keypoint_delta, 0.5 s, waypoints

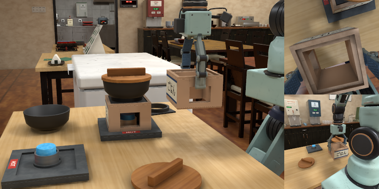R 135 168 910, 0 100 1, -15 -1 99, 119. Base. Camera 332, 0 22 98, 100 1 0

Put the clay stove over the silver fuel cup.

R431491389426498515571501478 B500500500
